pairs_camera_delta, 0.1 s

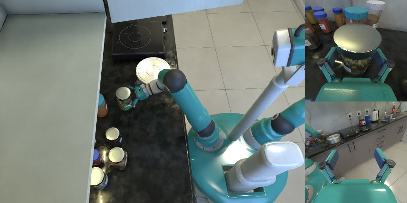R 742 -311 1182, -89 -34 28, 45 -69 57, 96. L -160 -12 1191, -93 35 11, -25 -84 49, 96. Camera 1094, 0 -50 -86

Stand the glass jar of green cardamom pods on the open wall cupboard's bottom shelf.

R: position x=+0 y=+0 z=+0 | L: position x=-3 y=+4 z=+4 rotation rx=+0.0 ry=+0.2 rz=+0.2
